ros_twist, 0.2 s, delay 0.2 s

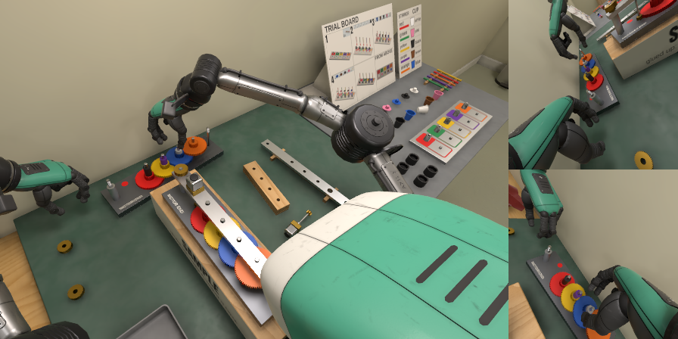R 704 -1 128, -5 1 -100, 89 46 -4, 38, tips 15 20 124, 24 73 125, 6 73 125, -10 40 66, -21 39 59. L 708 250 68, 0 0 -100, -25 97 0, 33, tips 15 -22 125, 24 -70 125, 7 -71 126, -10 -40 66, -21 -39 59. Base. Camera 201 189 621, 48 -46 -75, -62 -78 8

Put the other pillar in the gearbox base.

right_twist: {linear: {x: -0.117, y: -0.155, z: 0.027}, angular: {x: 0.00, y: -0.07, z: 0.59}}
right_gripper: {position: 0.038}
right_thumb: {thumb_x: 0.000, thumb_y: 0.000, thumb_z: 0.000}
right_index: {index_x: 0.000, index_y: 0.000, index_z: 0.000}
right_middle: {middle_x: 0.000, middle_y: 0.000, middle_z: 0.000}
right_ring: {ring_x: 0.000, ring_y: 0.000, ring_z: 0.000}
right_little: {little_x: 0.000, little_y: 0.000, little_z: 0.000}
left_twist: {linear: {x: 0.000, y: 0.000, z: 0.000}, angular: {x: 0.00, y: 0.00, z: 0.00}}
left_gripper: {position: 0.033}
left_thumb: {thumb_x: 0.000, thumb_y: 0.000, thumb_z: 0.000}
left_index: {index_x: 0.000, index_y: 0.000, index_z: 0.000}
left_middle: {middle_x: 0.000, middle_y: 0.000, middle_z: 0.000}
left_ring: {ring_x: 0.000, ring_y: 0.000, ring_z: 0.000}
left_little: {little_x: 0.000, little_y: 0.000, little_z: 0.000}
cmd_vel: {linear: {x: 0.000, y: 0.000}, angular: {z: 0.00}}
